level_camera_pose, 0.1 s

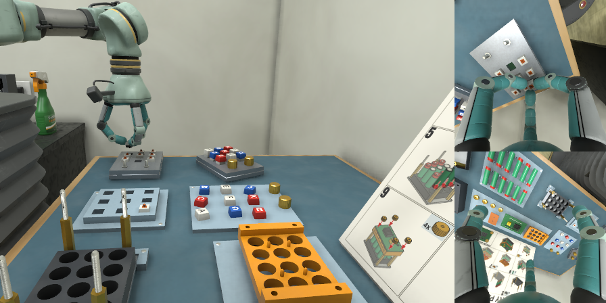R -57 -51 130, 0 100 0, -15 0 99, 142, tips 0 -82 147, 71 41 147, -71 41 147. L -206 178 631, 0 100 -1, -99 0 -15, 13, tips 0 15 132, 13 -7 132, -13 -7 133. Camera 1025, 1 28 96, 100 -4 0
R486487282500600500485500599142t500500500i500500500m500500500 L449545408500600499401500485013t500500500i500500500m500500500

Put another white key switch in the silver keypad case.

L447548411500600500401500485000t500495496i492504494m508505494
